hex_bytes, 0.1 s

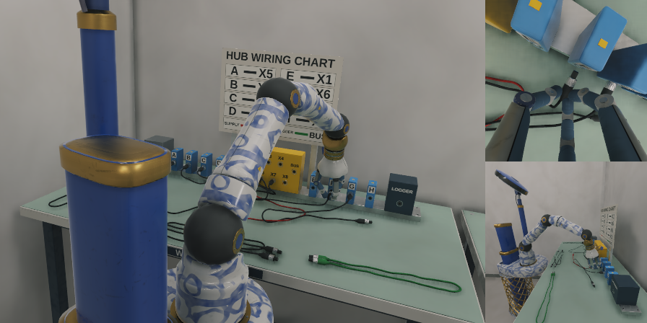R 310 485 1203, 11 96 25, 91 1 -42, 7, tips 0 -15 148, 7 8 145, -6 7 144. Base. Camera 545, 2 31 95, 100 -6 0

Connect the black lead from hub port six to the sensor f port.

81D7FE806800800800FFF800800800800800800800800800800800800
